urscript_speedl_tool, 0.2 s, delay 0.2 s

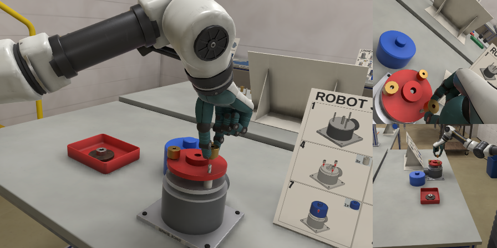R 61 208 478, 0 100 0, 55 0 84, 9, tips 15 29 124, 15 63 125, 7 45 62, -10 43 56, -22 42 51. Base. Camera 387, 3 33 94, 100 -8 0

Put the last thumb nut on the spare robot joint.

speedl(in_tool([0.001, 0.002, 0.014, 0.00, 0.00, 0.00]), a=5)
rq_move(255)
set_thumb([0.000, 0.000, 0.000])
set_index([0.000, 0.000, 0.000])
set_middle([0.000, 0.000, 0.000])
set_ring([0.000, 0.000, 0.000])
set_little([0.000, 0.000, 0.000])
set_base([0.000, 0.000, 0.00])
